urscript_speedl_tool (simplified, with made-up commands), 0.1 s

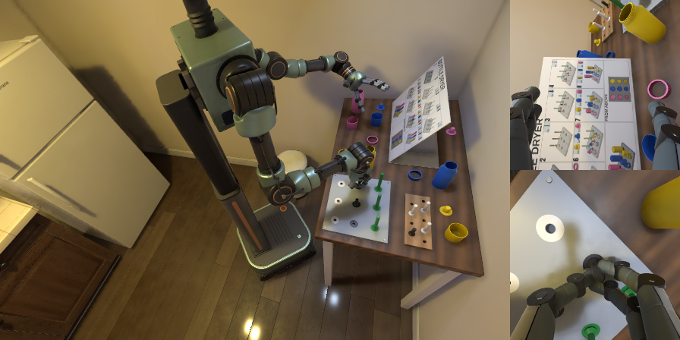R 234 948 597, 12 99 12, 88 -16 44, 0, tips 0 -8 145, 12 12 146, -12 -1 143. L 353 779 920, 49 44 -76, -46 86 20, 126, tips 0 75 145, 12 -74 147, -12 -74 147. Base. Camera 994, -18 77 61, 97 23 0

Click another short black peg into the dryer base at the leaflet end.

right: speedl(in_tool([0.000, 0.000, -0.016, 0.00, 0.00, 0.00]), a=5)
right: rq_move(255)
right: set_thumb([0.000, 0.000, 0.000])
right: set_index([0.000, 0.000, 0.000])
right: set_middle([0.000, 0.000, 0.000])
left: speedl(in_tool([0.000, 0.000, 0.000, 0.00, 0.00, 0.00]), a=5)
left: rq_move(0)
left: set_thumb([0.000, 0.000, 0.000])
left: set_index([0.000, 0.000, 0.000])
left: set_middle([0.000, 0.000, 0.000])
set_base([0.000, 0.000, 0.00])
